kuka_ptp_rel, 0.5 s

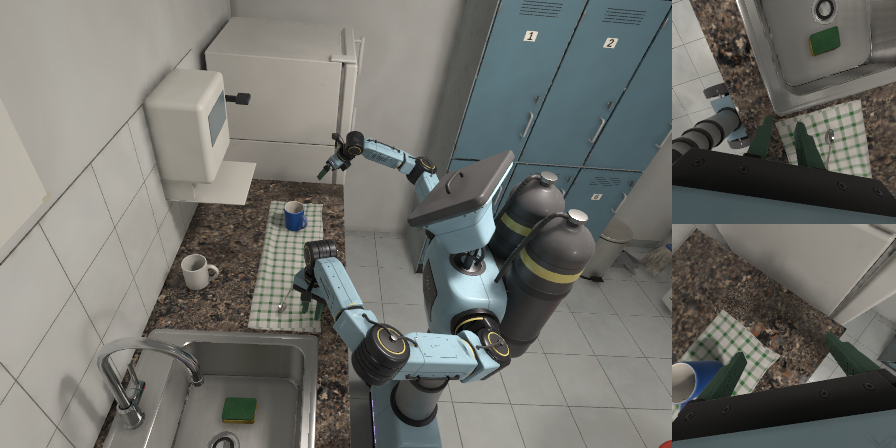R joints 100 91 -79 97 70 -89 43, 405 -629 161, 40 -35 -85, -65 -76 1, 110. L joints 115 21 -98 92 -73 96 -51, 448 87 152, 6 12 -99, 87 -50 -1, 30. Torso joints 230. Camera 453 773 1064, -5 -76 -65, -100 0 8

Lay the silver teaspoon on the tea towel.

END
